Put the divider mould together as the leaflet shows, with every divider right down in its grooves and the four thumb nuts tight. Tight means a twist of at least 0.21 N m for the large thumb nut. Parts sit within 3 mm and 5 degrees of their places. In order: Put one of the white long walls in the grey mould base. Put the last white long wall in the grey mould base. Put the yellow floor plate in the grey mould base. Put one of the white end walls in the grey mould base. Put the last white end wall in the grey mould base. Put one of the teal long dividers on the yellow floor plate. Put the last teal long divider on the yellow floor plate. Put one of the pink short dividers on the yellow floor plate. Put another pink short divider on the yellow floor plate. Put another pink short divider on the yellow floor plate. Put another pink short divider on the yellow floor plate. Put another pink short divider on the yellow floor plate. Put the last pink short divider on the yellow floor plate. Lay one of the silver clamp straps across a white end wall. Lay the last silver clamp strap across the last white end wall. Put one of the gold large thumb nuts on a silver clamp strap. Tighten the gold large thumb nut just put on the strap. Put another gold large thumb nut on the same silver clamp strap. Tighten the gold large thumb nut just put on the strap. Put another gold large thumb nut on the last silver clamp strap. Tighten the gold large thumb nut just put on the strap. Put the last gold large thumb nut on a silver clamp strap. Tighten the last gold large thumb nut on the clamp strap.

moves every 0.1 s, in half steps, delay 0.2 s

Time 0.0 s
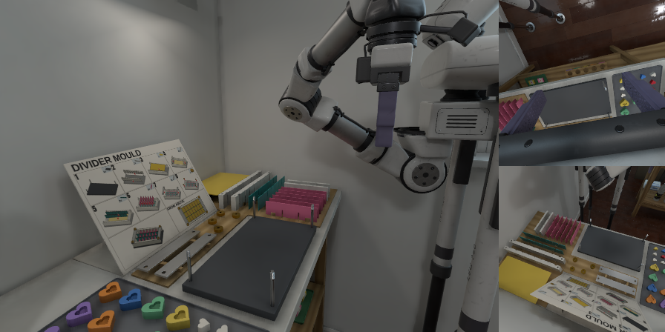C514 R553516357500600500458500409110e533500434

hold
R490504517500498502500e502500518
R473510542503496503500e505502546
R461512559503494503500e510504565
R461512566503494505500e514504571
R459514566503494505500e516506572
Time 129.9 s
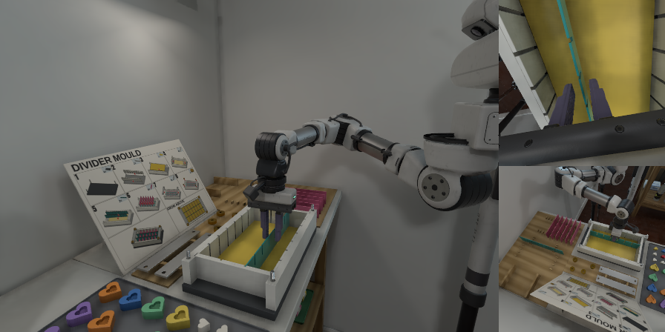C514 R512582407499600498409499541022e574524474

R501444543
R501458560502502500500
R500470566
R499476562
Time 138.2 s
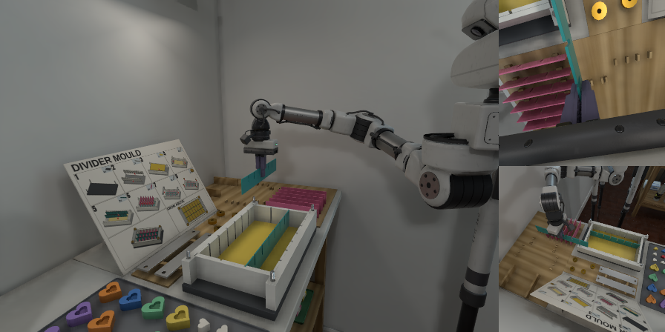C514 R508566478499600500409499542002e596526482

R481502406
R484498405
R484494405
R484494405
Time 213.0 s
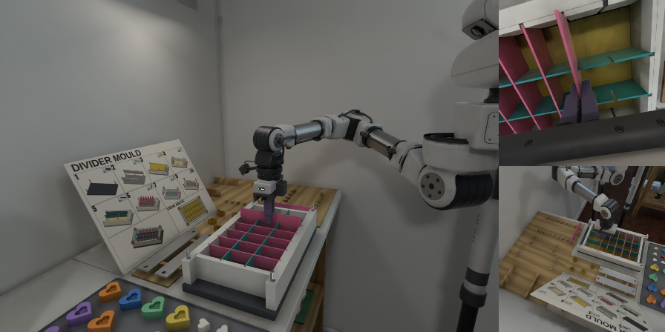C514 R512583425500600500542500591002e585523478

R498506500
R500506500
R500504500
hold
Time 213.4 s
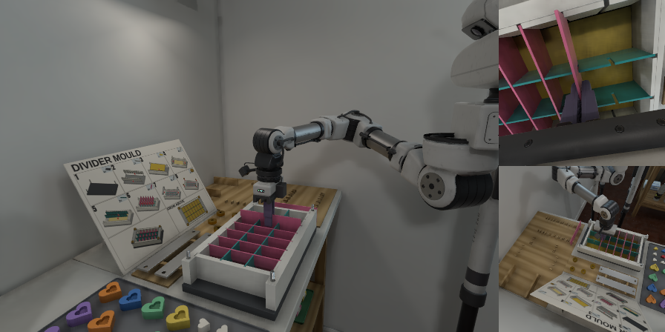C514 R512585425499600501541500591002e585523478

hold
hold
R500508500
R500516500
R500520498
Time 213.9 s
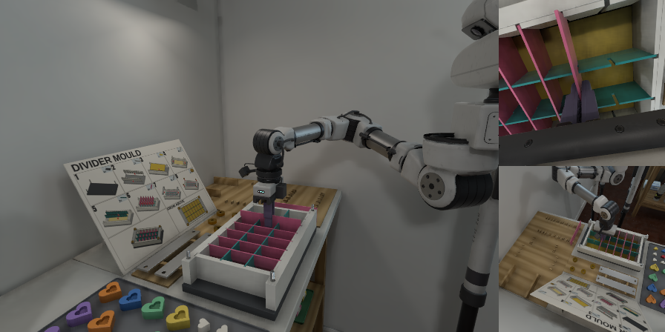C514 R512586425499600501541500591002e585524478

R500518498
R501516498
R502512500
hold
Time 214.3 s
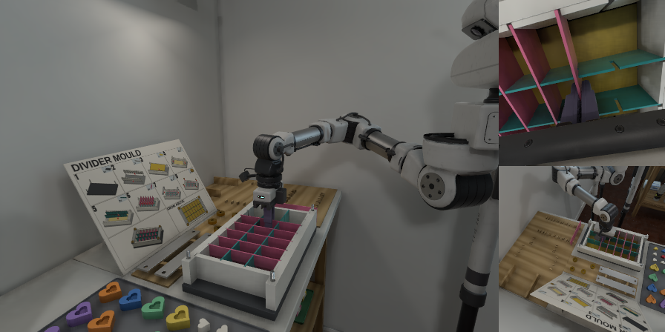C514 R512589425499600501541500591002e584525478

R500506500
hold
hold
R500504500500500500518
R500502500
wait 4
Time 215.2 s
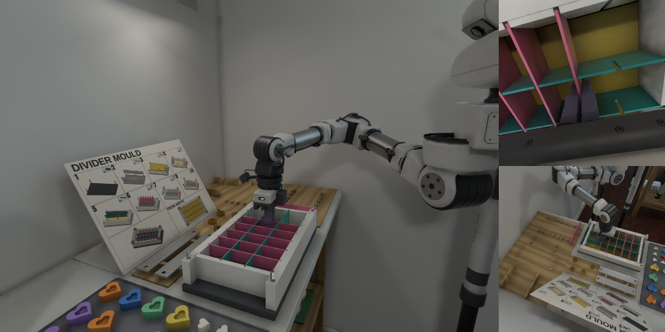C514 R512590425500600501541500591012e584526478

hold
hold
R500486502
R500472502
R502456501e506486499
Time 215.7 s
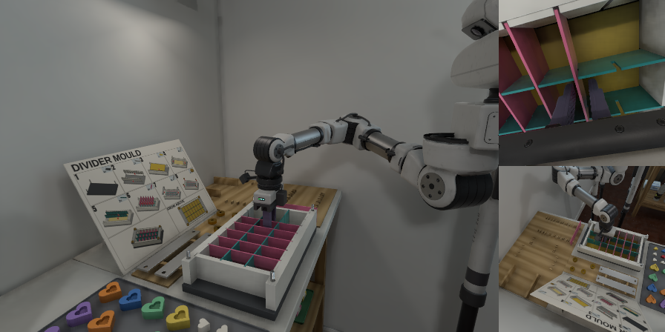C514 R512588425499600501541500591020e585525478

R502446501
R501438506
R506438515
R517454537
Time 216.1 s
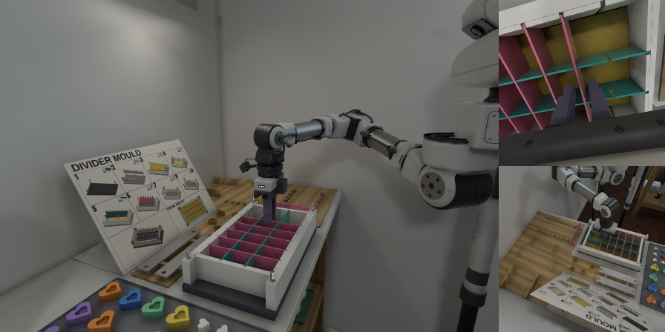C514 R512578425499600501541500591020e586521478

R529474559
R537490575
R541496580
R544498584
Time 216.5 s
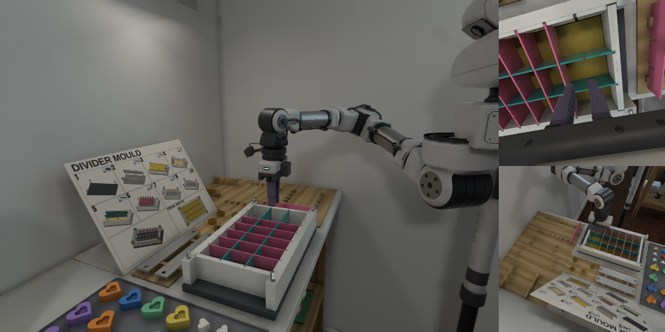C514 R517571436499600501542500591020e596520480

R544498584
R543502582
R540506577
R533512564e549524504
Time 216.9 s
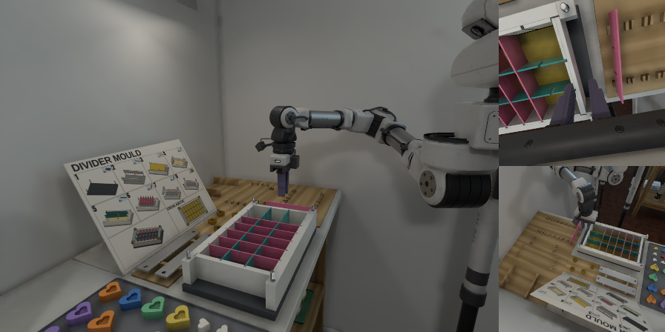C514 R526571453499600500541500591020e612522482

R525520549
R516530531
R508538516500502500500
R503538505
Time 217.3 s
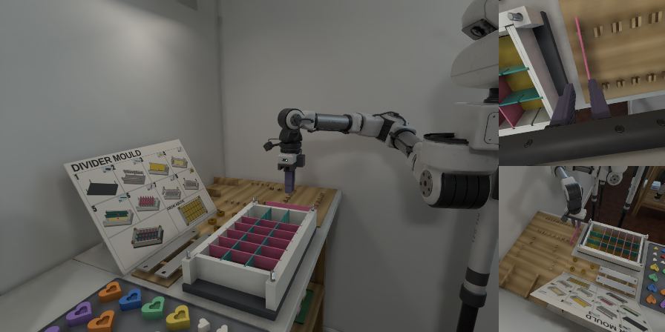C514 R532575464499600500541500591020e620527483

R499534504
R499526502
R498518500
hold
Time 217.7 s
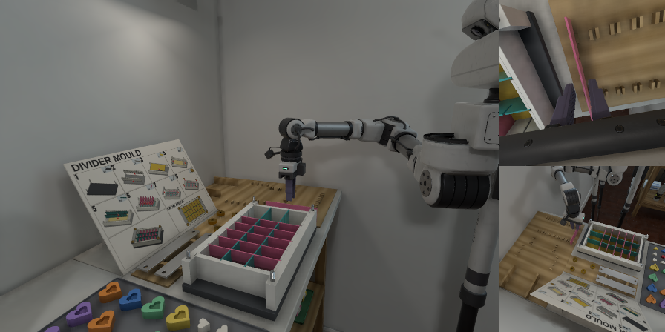C514 R532582465499600500542500591020e621531483

R500502500
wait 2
R500510500
R502522500500500500503
R504532499
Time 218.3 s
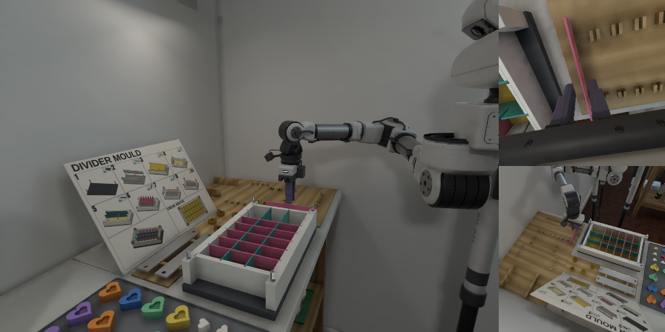C514 R532584465499600500542500591020e620531484

R504534501
R502532500500498500495
R500526500
R500520498
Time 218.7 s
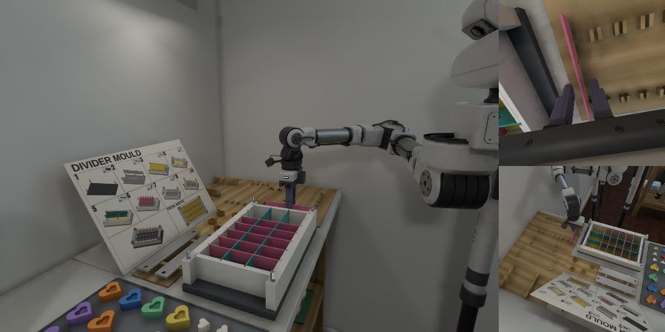C514 R533590465499600500542500591023e621534484

R501516498500500500505
hold
hold
hold
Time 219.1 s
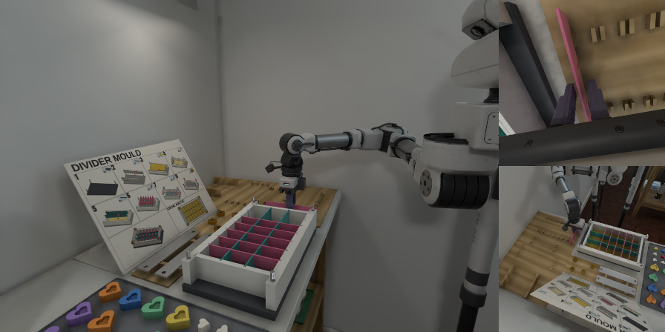C514 R533594465499600500541500591018e621536484

R500500500500500500482
hold
hold
hold
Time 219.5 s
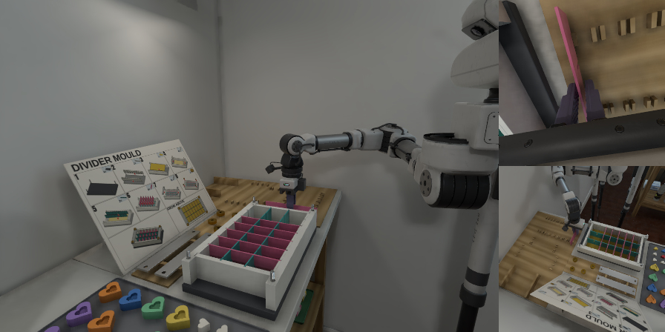C514 R533594465499600500541500591003e621536484

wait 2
R500486502
R500472502
R500456502
R500450500
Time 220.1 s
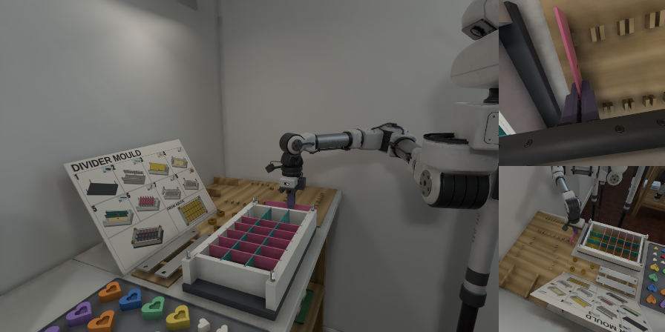C514 R533591465499600500542500591002e621535484

R498444500
R499442502
R500440502
R503442497
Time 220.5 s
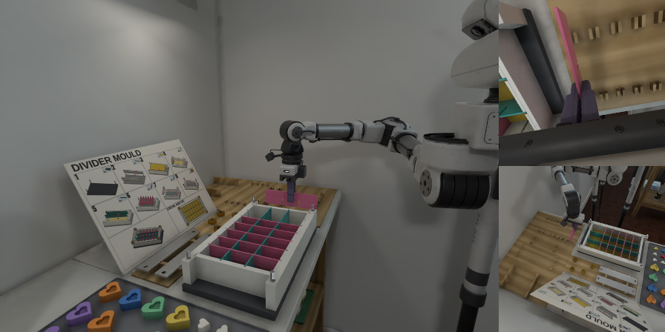C514 R532578465499600500541500591002e621529483

R498450490
R490460478
R477476456
R466490436e449488501
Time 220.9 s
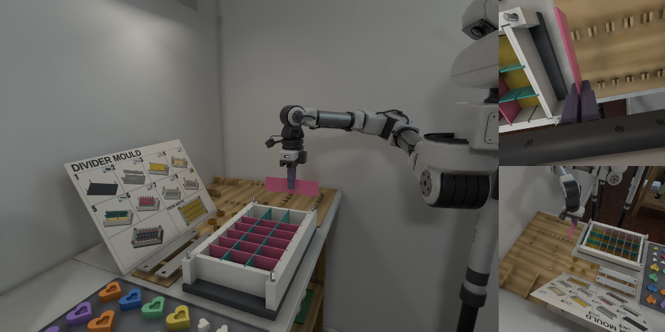C514 R532569463499600500541500591002e620523482

R460498423
R460502421
R466502428
R469500436
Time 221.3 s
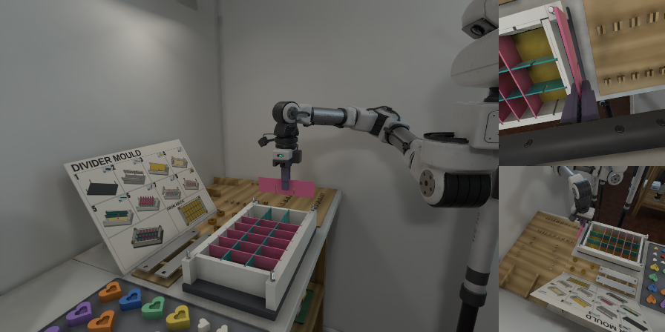C514 R524568449500600501541500591002e608520481

R472502447
R477506456
R483510471
R489514482
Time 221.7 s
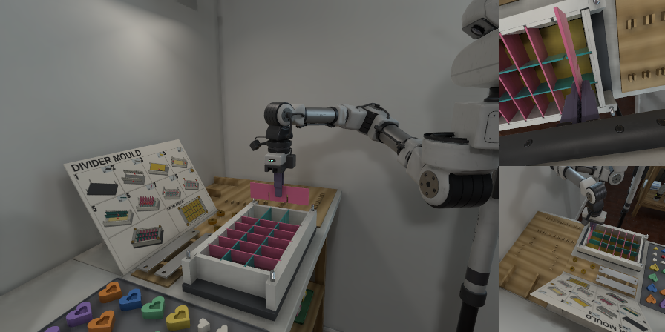C514 R519569437500600500541500591002e598518480

R493518489
R496522493
R497520497
R498516500
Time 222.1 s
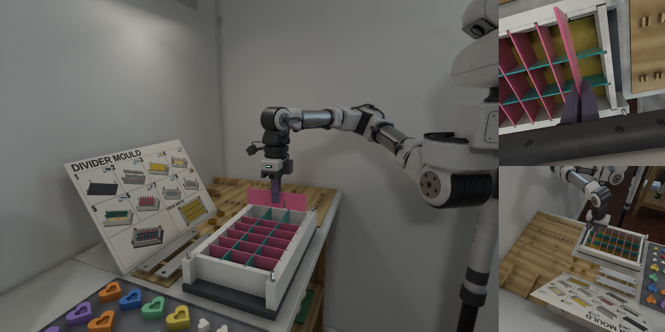C514 R517572434499600500541500591002e595519480

hold
R500504500
hold
hold
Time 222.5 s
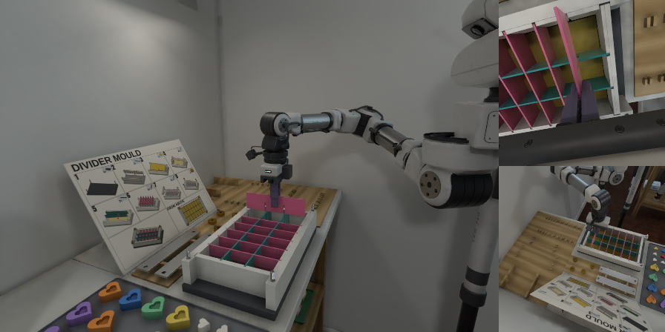C514 R517575434499600500541500591002e595520480

R500504502
R500508502
R500510502
R498510500500502500500
R498508500
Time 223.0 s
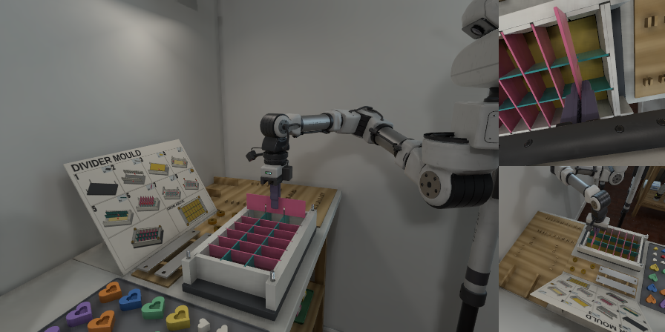C514 R517576435499600500541500591002e595521480

R498506500
R500506500
R502506500
hold
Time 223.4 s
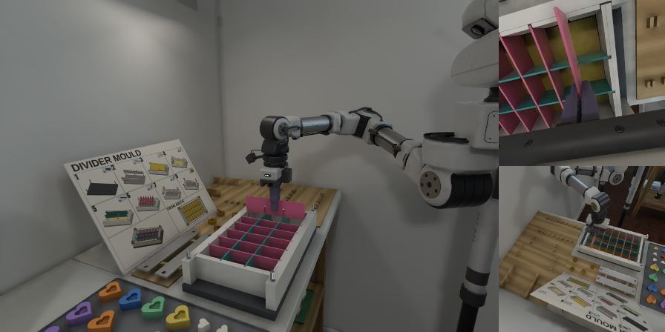C514 R517577435499600500542500591002e595521480

hold
hold
R500508500
R500516500
R500520500
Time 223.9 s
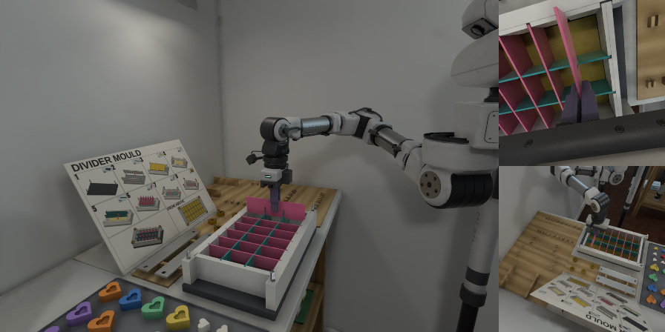C514 R517578434499600500542500591002e595522480

R498520500
R498516500
R500512500
R500508498
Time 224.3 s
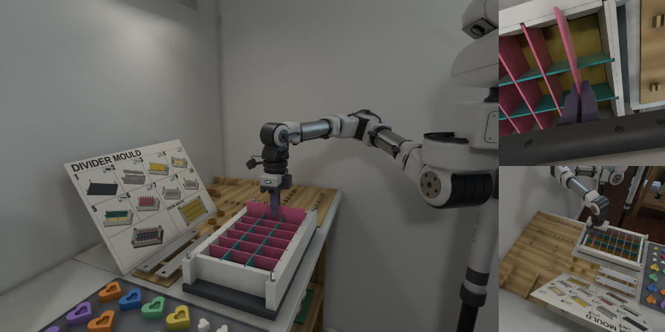C514 R517582435499600500542500591002e595523481

R500506498
R500506500
R500506500
hold
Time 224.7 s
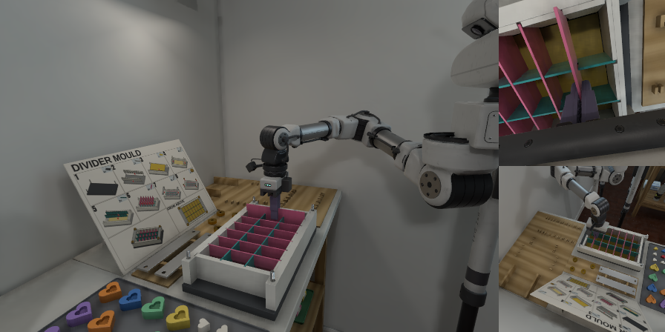C514 R517584434500600500542500591002e594524481

hold
R500500500
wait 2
R500506500
R500514500
R500518500
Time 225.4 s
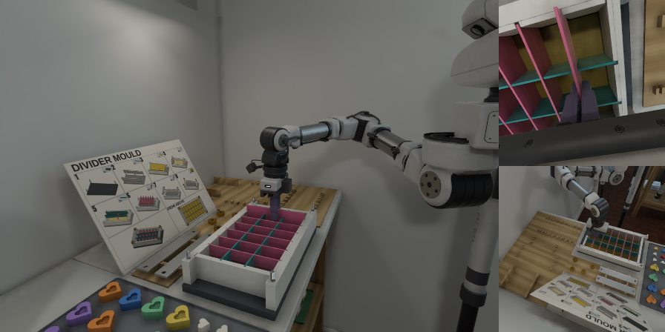C514 R517585434499600500542500591002e594525481

R502518500
R500516500500498500500
R500512498
R500508498
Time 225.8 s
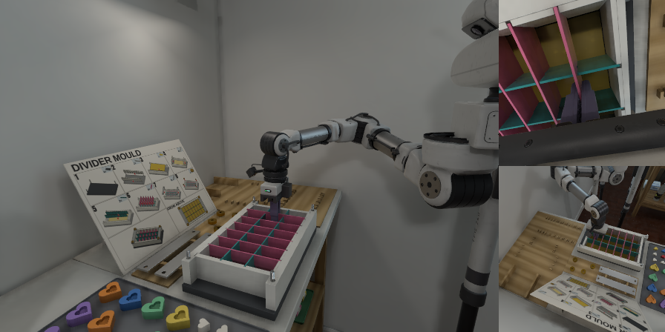C514 R517589434500600500542500591002e594526481

hold
hold
R500500500500500500518
hold
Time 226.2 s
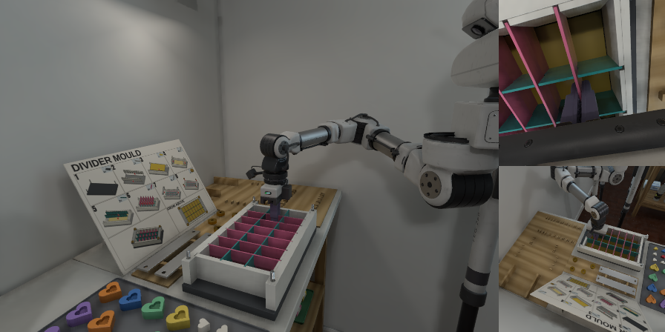C514 R517589434499600500541500591002e594526481

hold
hold
hold
R500486500
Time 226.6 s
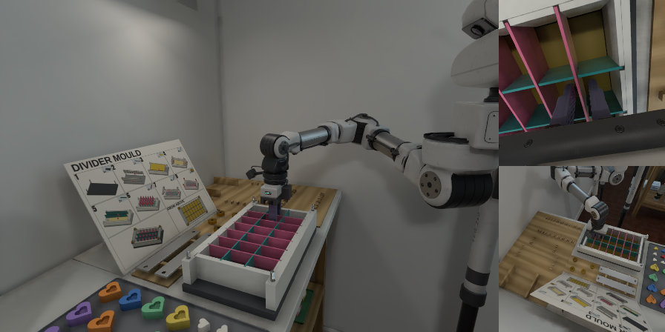C514 R517589434499600500541500591020e594526481

R500472500e500494498
R500458500
R500450498
R497436497500498500500
R491432496500494500505
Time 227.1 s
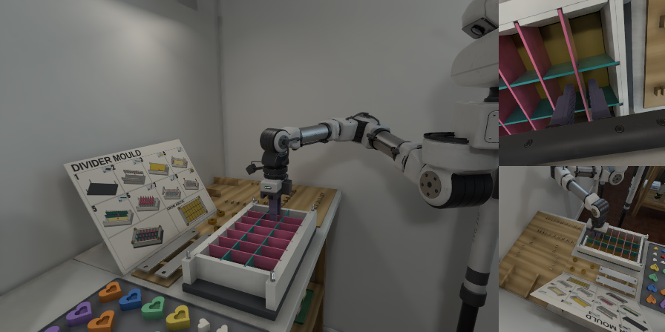C514 R517583434499600500541500591020e594524481

R477450491500486498500
R465474484500476498504
R457492478500470500500
R453498477500466502504
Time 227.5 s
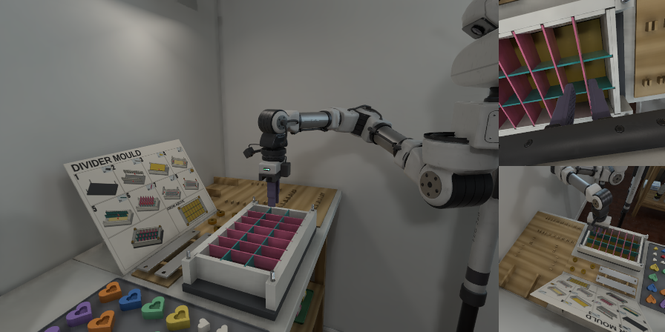C514 R514571433500600500535500594020e590519478

R453498477500464500500
R453498477500464500504
R453498477500464500500
R452500475500464502500
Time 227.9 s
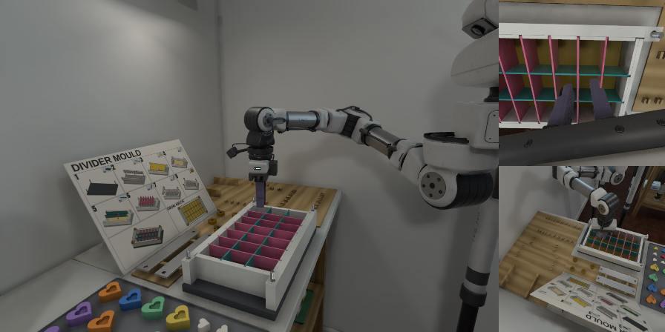C514 R504570428500600500511500599028e579521475

R452500475500464502500
R452500473500464500504
R452500475500464500500
R451500475500464500503
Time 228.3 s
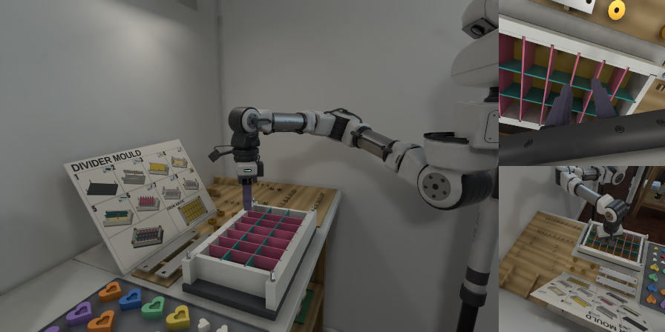C514 R494570423500600500485500599032e568522471

R449500476500464502500
R448500474500464502500
R449500476500464502500
R450500473500464500504
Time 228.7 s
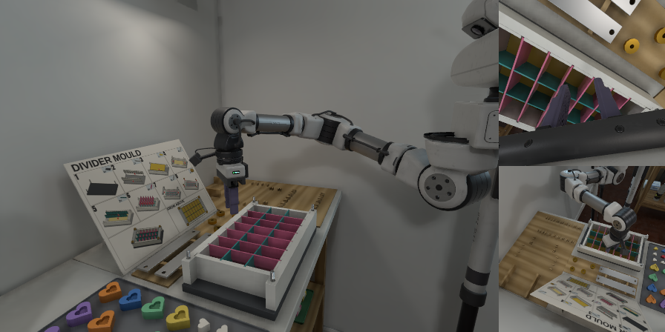C514 R484570417500600500460500592035e558524464

R450500473500466500500
R448500472500466500500
R448500474500464502500
R450502473500464502504
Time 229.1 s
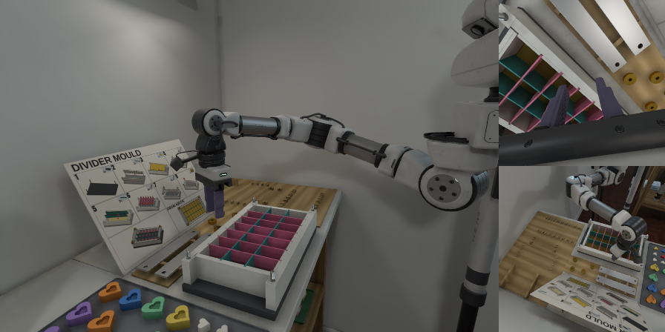C514 R473570412500600500438500579039e549525456

R452500475500464502500
R452500475500464500500
R455502476500466500500
R459510477500470500500
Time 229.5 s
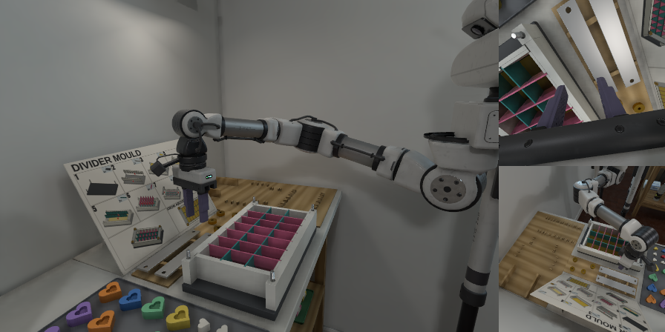C514 R462570406500600500418500557043e541526447

R469524485500478502500
R480538493500486502505
R489550499
R496554499
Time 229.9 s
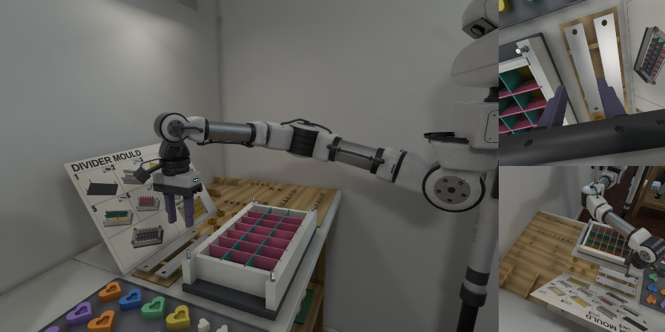C514 R455575402500600500410500543043e536529441

R500548500
R500536500498500500497
R502526500
R500518500500500500500
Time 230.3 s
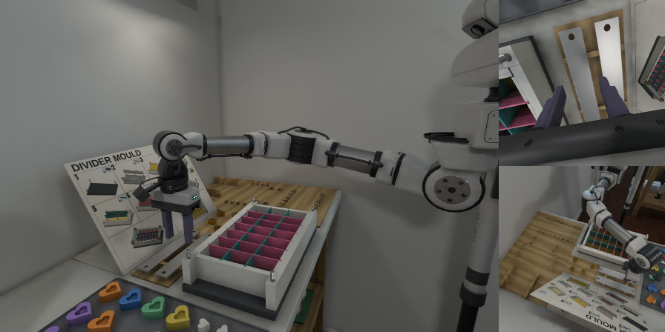C514 R455585402499600500409500542048e536534442

hold
hold
hold
hold
